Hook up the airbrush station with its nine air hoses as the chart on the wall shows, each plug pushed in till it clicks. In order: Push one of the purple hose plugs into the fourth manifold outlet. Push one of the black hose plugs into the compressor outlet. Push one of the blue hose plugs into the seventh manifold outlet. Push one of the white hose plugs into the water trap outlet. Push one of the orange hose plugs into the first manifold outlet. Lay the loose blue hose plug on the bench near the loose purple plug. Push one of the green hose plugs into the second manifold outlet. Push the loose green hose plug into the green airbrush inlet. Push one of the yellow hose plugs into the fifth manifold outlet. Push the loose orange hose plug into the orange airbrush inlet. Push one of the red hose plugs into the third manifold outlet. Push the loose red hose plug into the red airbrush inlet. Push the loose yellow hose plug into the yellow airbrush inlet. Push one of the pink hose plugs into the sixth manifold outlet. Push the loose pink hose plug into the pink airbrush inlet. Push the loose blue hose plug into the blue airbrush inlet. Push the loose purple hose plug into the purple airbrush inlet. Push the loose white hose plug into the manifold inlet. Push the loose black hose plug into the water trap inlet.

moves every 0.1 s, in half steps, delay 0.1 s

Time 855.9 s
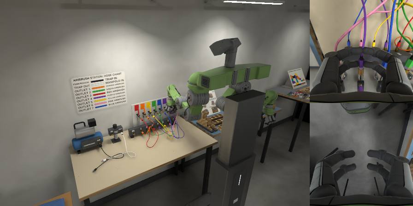C523 R728699594500600498458502591025t518479631i518521630m482521631r482479631e660663572 L534701655501600499413500451000t519508631i518495630m482488630r482512630e552642580

hold
hold
L500498494
hold
L502498492t500487489i500520484m500521486r500479486
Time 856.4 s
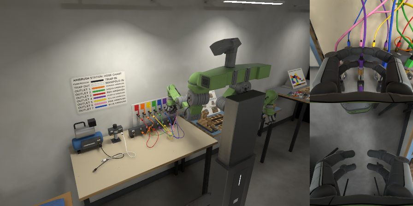C523 R729699594500600499458502591025t518479631i518521630m482521631r482479631e660663572 L534701655501600498413500451000t519508631i518495630m482488630r482512630e552642580

Lt500499496i500503495m500507495r500493495
L504498492t500510500i500487500m500494500r500506500
Lt500512501i500483501m500491501r500509501
L502500492t500513501i500483501m500490502r500510502
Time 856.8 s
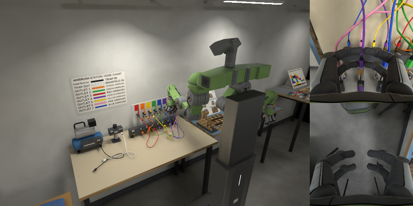C523 R728699594500600499458502591025t518479631i518521630m482521631r482479631e660663572 L534701655501600499413500451007t519513630i518490629m482487629r482514629e552642580

Lt500506500i500491501m500494501r500506501
Lt500501499i500498500r500502500
Lm500501500
Lt500499500m500501500r500499500
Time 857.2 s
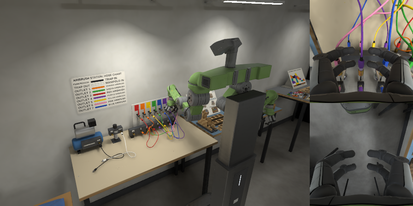C523 R729699594500600499458501591025t518479631i518521630m482521631r482479631e660663572 L535701654501600499413500451027t519521630i518479630m482479630r482521630e552642579

hold
L500496498
hold
L500496498
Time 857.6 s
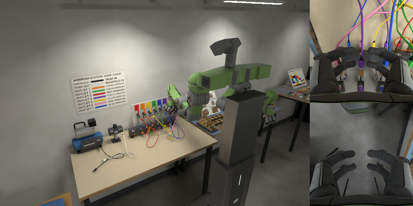C523 R728699594500600499458501591025t518479631i518521630m482521631r482479631e660663572 L534701655501600499413500451025t519521630i518479630m482480630r482520630e552642580

L498494496
L500482492
L506470484
L515462470500496500500
